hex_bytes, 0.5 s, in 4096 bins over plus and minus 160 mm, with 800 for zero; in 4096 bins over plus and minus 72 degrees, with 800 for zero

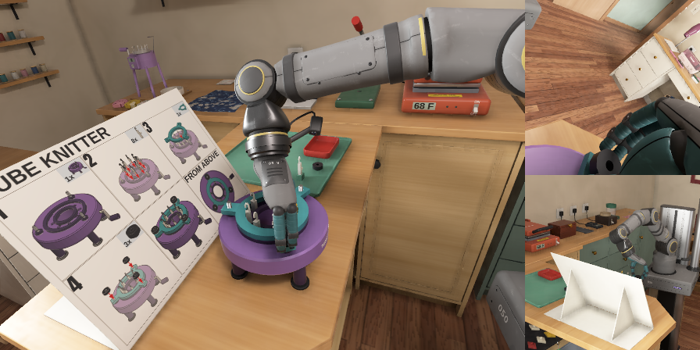R 2 304 329, 0 100 0, 2 0 -100, 24, tips 14 21 105, 18 57 105, 3 58 105. Base. Camera 425, -6 52 85, 99 11 0

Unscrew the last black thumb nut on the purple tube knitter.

7EC8057F98008008008CE7F17C0800801839800800840801800800800
